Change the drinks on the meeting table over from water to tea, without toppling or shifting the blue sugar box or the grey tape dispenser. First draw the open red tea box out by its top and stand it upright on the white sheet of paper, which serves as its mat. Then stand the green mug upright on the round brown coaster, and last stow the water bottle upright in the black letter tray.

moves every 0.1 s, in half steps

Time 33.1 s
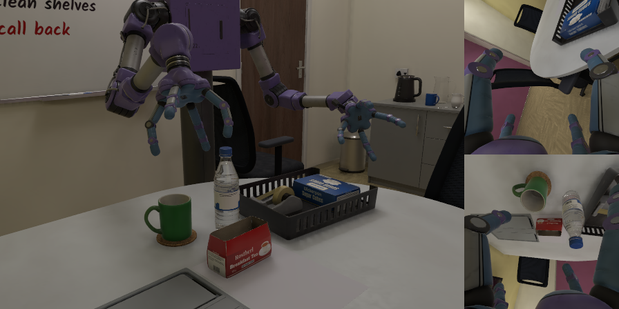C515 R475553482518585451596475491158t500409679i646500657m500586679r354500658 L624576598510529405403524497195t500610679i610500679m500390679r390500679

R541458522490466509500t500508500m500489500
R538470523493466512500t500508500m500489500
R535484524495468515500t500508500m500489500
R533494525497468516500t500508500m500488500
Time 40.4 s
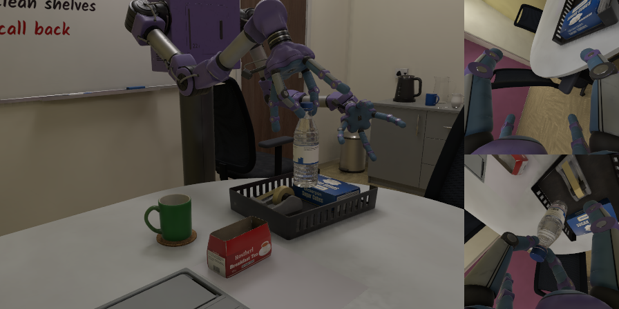C515 R547540500531588463575501566019t500480678i615500677m499519678r376500674 L624576598510529405403524497195t500610679i610500679m500390679r390500679

R544512510498494499500
R530508506499496497500
R519504506
hold
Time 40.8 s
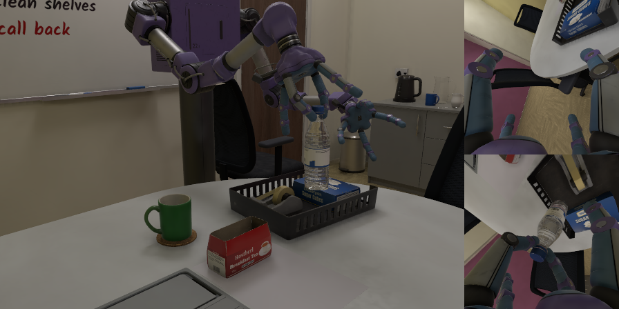C515 R553542501532587464574501568019t500480678i615500677m499519678r376500674 L624576598510529405403524497195t500610679i610500679m500390679r390500679

R502498501500500500500
hold
hold
R499498502
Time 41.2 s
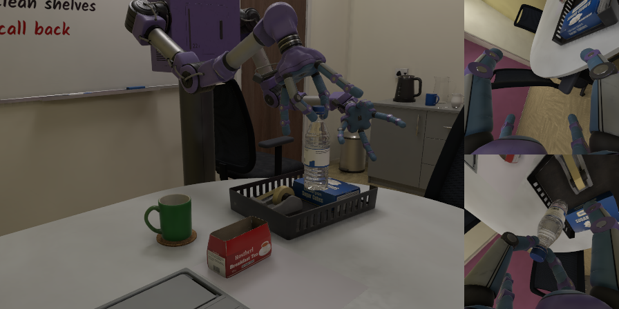C515 R553542501532588464574501568019t500480678i615500677m499519678r376500674 L624576598510529405403524497195t500610679i610500679m500390679r390500679

R497512501
R495530502
R496542500m500468477
R498542499
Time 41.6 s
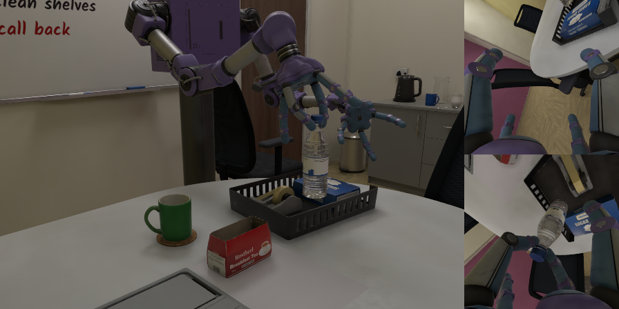C515 R553548501532588464574501568019t500480678i615500677m500519678r376500674 L624576598510529405403524497195t500610679i610500679m500390679r390500679

R499542502
R499544502
R500542500
R500542500
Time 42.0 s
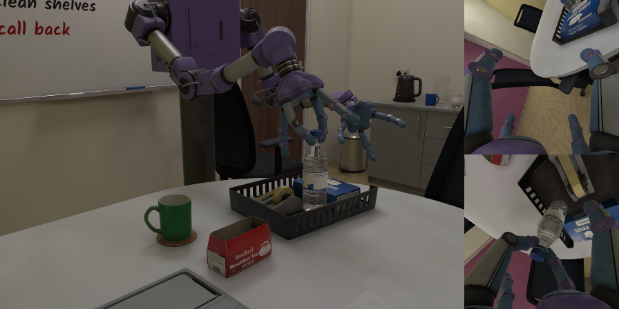C515 R553559501532588464574501568019t500480678i615500677m501519678r376500674 L624576598510529405403524497195t500610679i610500679m500390679r390500679

R499538502
R499528502
R500514500
hold
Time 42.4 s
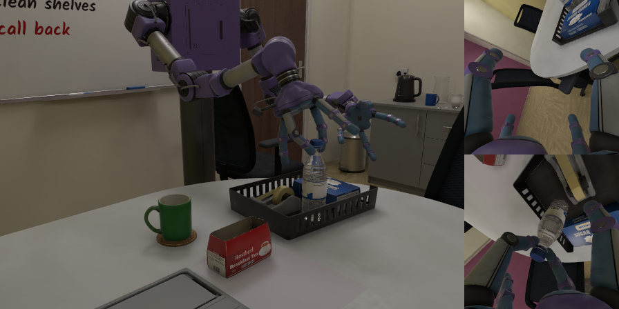C515 R553564501532587464574501568019t500480678i615500677m500519678r376500674 L624576598510529405403524497195t500610679i610500679m500390679r390500679

hold
Rt500518490m498475484r496500498
Rt500506497m499491495r499500499
R500498500t500499500m500501500r501500500
R499494502t500497500m500503500r501500501
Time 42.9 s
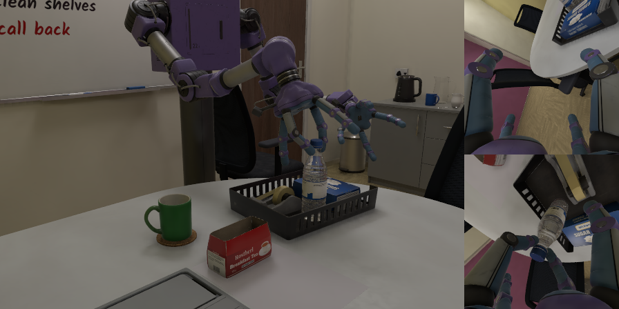C515 R553564501532588464574501568023t500478679i615500677m500521678r376500674 L624576598510529405403524497195t500610679i610500679m500390679r390500679

R496486505t500495500m500504500r504500503
R491476511t500484500i515500492m500518500r491500494
R485462515t500479500i517500491m500524500r485500489
R483446519i520500488r486500490
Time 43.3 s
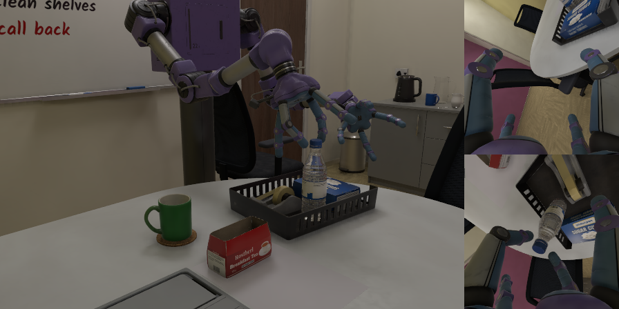C515 R550557504533587464574501568059t500460679i629500670m500538678r370500670 L624576598510529405403524497195t500610679i610500679m500390679r390500679

R480428522t500492500i516500489m500511501r489500492
R478418525i514500490r486500489
R478418525
R481424524i505500496r491500493
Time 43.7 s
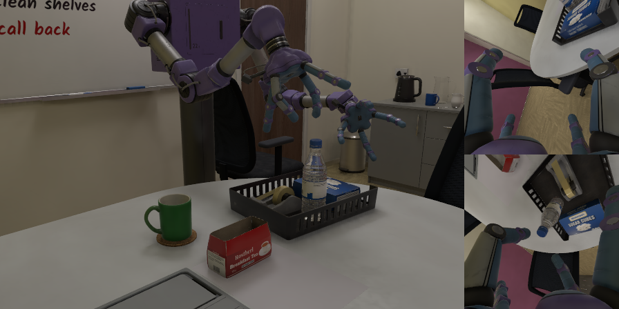C515 R546541509533587463574501567070t500455679i644500659m500545679r358500661 L624576598510529405403524497195t500610679i610500679m500390679r390500679

R483436519i502500498r495500496
R487450514i501500499
R494472508
Ri503500497r499500499
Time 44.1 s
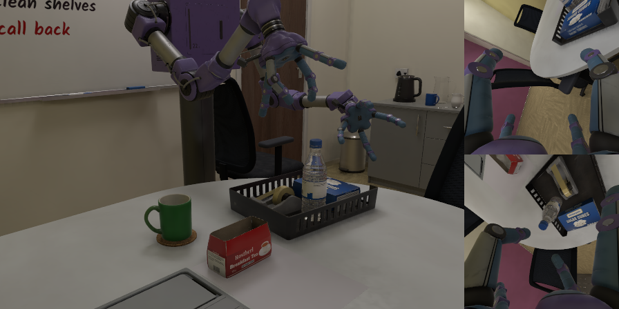C515 R544532512533587464574501568070t500455679i643500660m500545679r356500659 L624576598510529405403524497195t500610679i610500679m500390679r390500679

hold
hold
hold
hold
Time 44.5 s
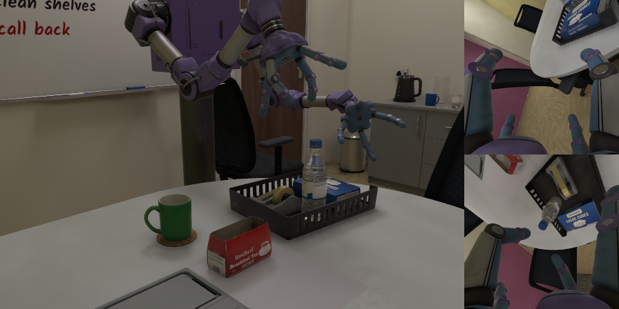C515 R544532512532587464574501568070t500455679i644500660m500545679r356500659 L624576598510529405403524497195t500610679i610500679m500390679r390500679

hold
hold
hold
hold
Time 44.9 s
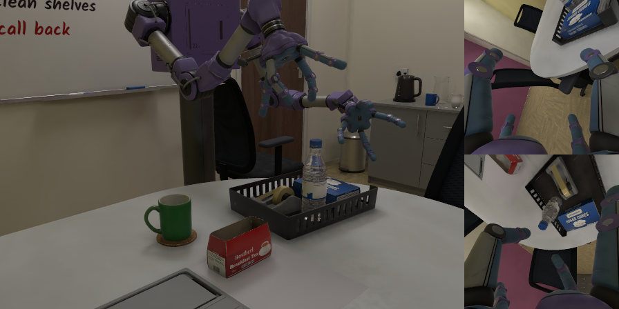C515 R544532512532587464574501568070t500455679i644500660m500545679r356500659 L624576598510529405403524497195t500610679i610500679m500390679r390500679

done
